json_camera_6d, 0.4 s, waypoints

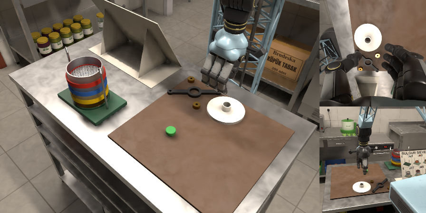R 207 -89 894, 0 72 69, -69 50 -52, 60, tips 0 -43 176, 30 40 178, 0 40 178, -30 40 178. Base. Camera 718, -1 -72 -69
{"arm": {"position": [0.207, -0.089, 0.894], "rotation": [0.721, 0.481, -0.498, -0.693, 0.500, -0.520], "gripper": 0.060, "thumb": [0.000, -0.043, 0.176], "index": [0.030, 0.040, 0.178], "middle": [0.000, 0.040, 0.178], "ring": [-0.030, 0.040, 0.178]}, "base": [0.000, 0.000, 0.000]}

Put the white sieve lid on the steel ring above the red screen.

{"arm": {"position": [0.236, -0.061, 0.924], "rotation": [0.727, 0.473, -0.498, -0.687, 0.509, -0.520], "gripper": 0.060, "thumb": [0.000, -0.043, 0.176], "index": [0.030, 0.040, 0.178], "middle": [0.000, 0.041, 0.178], "ring": [-0.030, 0.040, 0.178]}, "base": [0.000, 0.000, 0.000]}
